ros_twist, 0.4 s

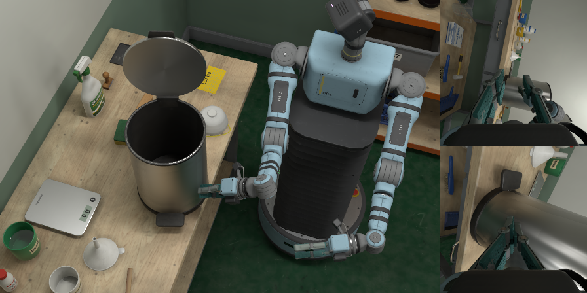R 543 -340 132, 5 -86 -51, 34 -47 82, 0. L 624 9 88, 37 -92 -12, 20 -5 98, 36. Camera 1411 8 1823, -52 -17 -84, -31 95 0

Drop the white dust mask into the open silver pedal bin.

right_twist: {linear: {x: 0.019, y: -0.083, z: 0.001}, angular: {x: 0.00, y: 0.00, z: 0.00}}
right_gripper: {position: 0.000}
left_twist: {linear: {x: 0.000, y: 0.000, z: 0.000}, angular: {x: 0.00, y: 0.00, z: 0.00}}
left_gripper: {position: 0.036}
